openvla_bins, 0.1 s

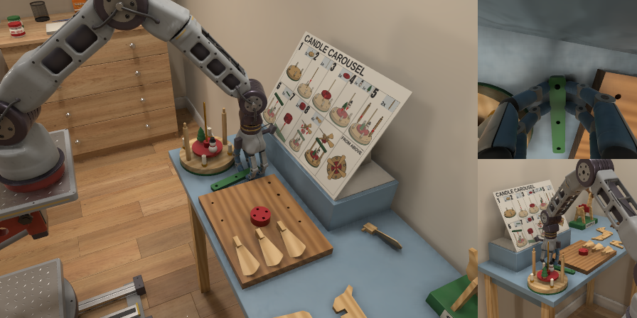R 33 33 1108, 0 78 62, 57 51 -64, 21, tips 18 -18 146, 18 19 146, -18 19 146, -18 -18 146. Base. Camera 727, 0 -79 -62

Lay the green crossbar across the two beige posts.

128 128 128 128 128 128 10 128 130 127 128 127 126 128 126 126 128 130 127 128 128 128
